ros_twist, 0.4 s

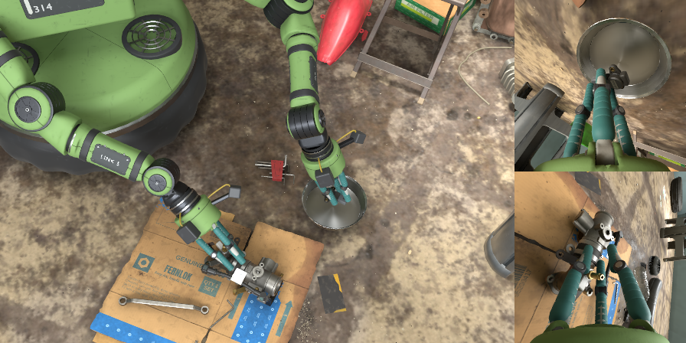R 617 213 93, 68 47 -56, 46 32 83, 26. L 527 479 78, 32 31 -90, -64 -62 -45, 22. Camera 1145 95 1264, -52 16 -84, 28 96 1

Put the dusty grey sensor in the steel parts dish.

right_twist: {linear: {x: 0.000, y: 0.000, z: 0.000}, angular: {x: 0.00, y: 0.00, z: 0.00}}
right_gripper: {position: 0.026}
left_twist: {linear: {x: -0.002, y: 0.000, z: -0.079}, angular: {x: 0.00, y: 0.00, z: 0.00}}
left_gripper: {position: 0.000}
